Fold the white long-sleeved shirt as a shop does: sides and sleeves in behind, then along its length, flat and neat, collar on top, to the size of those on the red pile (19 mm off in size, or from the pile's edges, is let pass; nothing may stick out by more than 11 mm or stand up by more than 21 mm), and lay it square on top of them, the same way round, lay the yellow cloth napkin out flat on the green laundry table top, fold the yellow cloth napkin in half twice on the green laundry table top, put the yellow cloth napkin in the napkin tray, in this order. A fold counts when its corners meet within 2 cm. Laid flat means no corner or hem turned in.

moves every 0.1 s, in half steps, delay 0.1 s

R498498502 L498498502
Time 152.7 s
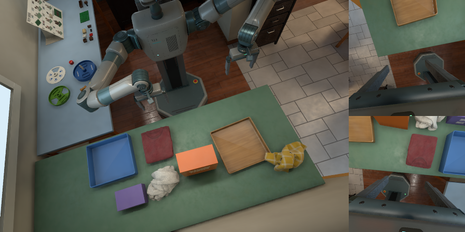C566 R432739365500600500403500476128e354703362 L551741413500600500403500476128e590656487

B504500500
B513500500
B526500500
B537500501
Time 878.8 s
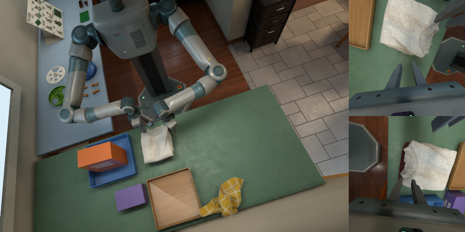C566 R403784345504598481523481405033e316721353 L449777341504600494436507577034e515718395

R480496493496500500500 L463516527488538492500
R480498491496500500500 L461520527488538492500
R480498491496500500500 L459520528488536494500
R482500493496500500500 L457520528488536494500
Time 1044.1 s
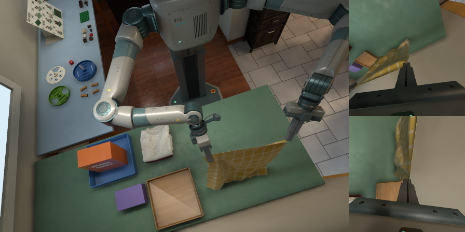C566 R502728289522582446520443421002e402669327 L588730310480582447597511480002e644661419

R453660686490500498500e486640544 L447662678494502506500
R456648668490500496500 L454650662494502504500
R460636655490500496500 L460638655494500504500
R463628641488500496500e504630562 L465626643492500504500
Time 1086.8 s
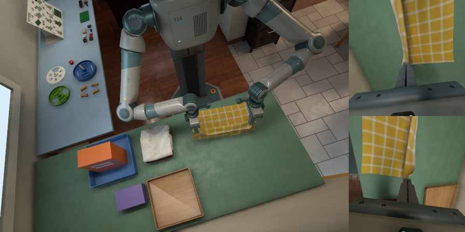C566 R486777337505596474516473405002e398724354 L565781347503596473490527596002e629706418

R490522560478476493500 L488524562478524501500
R492528558478476493500 L488528560476524501500
R492534558478478493500 L492532556476522501500
R492536558476478491500 L492534554476522501500
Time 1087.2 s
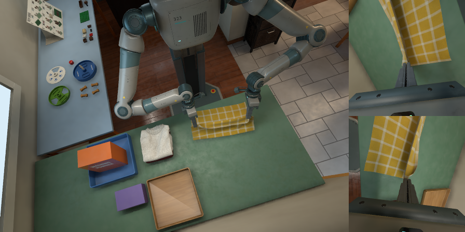C566 R484781347513592462528460412002e392726359 L564785357498592460503540592002e634707431

R490536554478478491500 L496536550476522503500
R490536552478478489500 L496536548478522503500
R490540552480478489500 L494536546478522505500
R490544552480478489500 L492538544478522505500
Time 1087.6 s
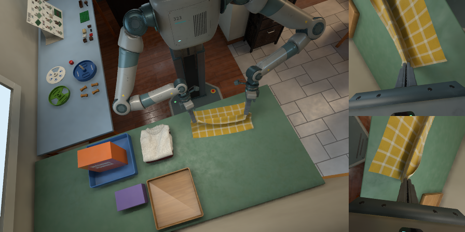C566 R483787356523585453536448423002e385730367 L563792366491585448514552584002e636708445

R492544548480478489500 L492538542480522505500
R494542542482480489500 L492538540482520505500
R497534534486484491500 L495530532484516505500
R495524526490488494500 L497522524488512504500
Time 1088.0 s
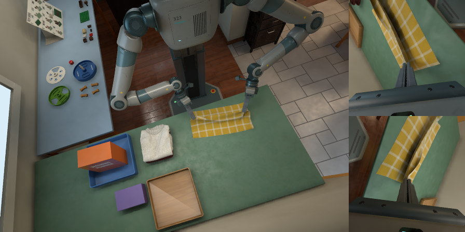C566 R482795364534578447542437435002e378733376 L562799373481578440523563574002e637708456

R497512516 L497512514
hold
hold
hold
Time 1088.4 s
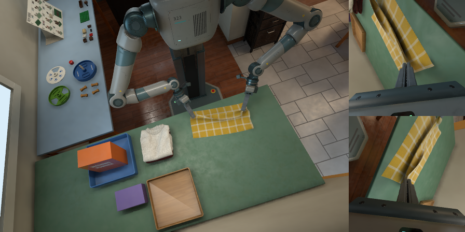C566 R482798367539574446543433440002e375733380 L561802376477574437526567570002e637708460

hold
hold
R496500500
hold
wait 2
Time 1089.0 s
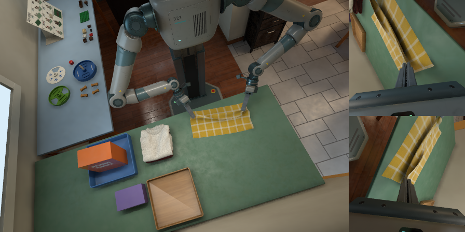C566 R481798367539574446543433439002e375733380 L561802376477574437526567570002e637708460

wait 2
R498500504 L498498506
R498504506498498500500 L498500510498502500500
R497506514498496498500e498500500 L497502516498504500500
R495510520498494498500 L499506522498504502500
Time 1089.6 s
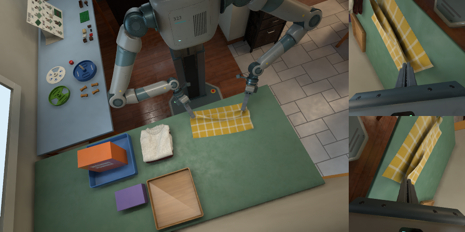C566 R481799368539574446543433440002e375733380 L561802377476574437526567569002e637708461

R495512522498494498500 L499508524498506502500
R495516524498494498500 L499510524496506502500
R495518524496492498500 L499510522496506502500
R493520524 L497512522496506502500
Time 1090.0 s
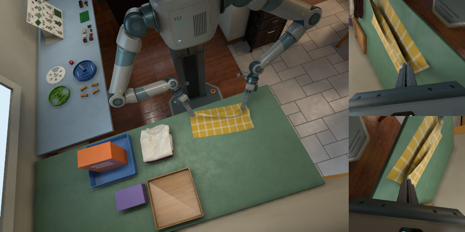C566 R481801371542573446545432442002e374733381 L561804381474573437527569567002e637708464

R495520522496492498500 L499512520496506502500
R495522522496494498500 L499514518496506502500
R495524520496494496500 L499514514494506502500
R495522518496494496500 L499516514494506502500
